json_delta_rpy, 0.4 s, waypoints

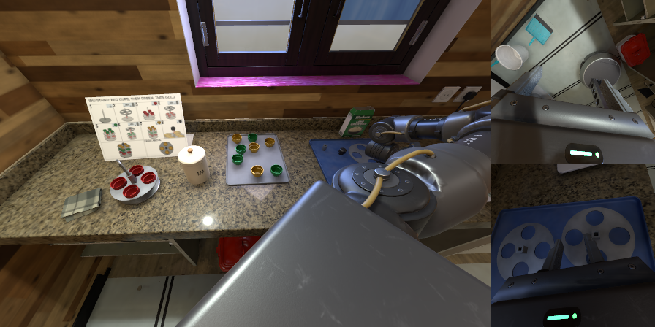R 13 -835 75, -39 -66 -65, -86 51 0, 40. L 337 459 241, 0 0 -100, 0 -100 0, 110. Base. Head -43 47. Camera 108 -54 601, 50 -47 -73, -68 -73 0

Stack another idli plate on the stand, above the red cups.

{"right": {"position": {"x": -58.8, "y": -5.8, "z": -16.8}, "rotation": {"roll": -0.3, "pitch": 0.0, "yaw": -11.4}}, "left": {"position": {"x": 0.5, "y": 0.0, "z": 0.0}}, "head": {"pan": 0.1, "tilt": 0.1}}
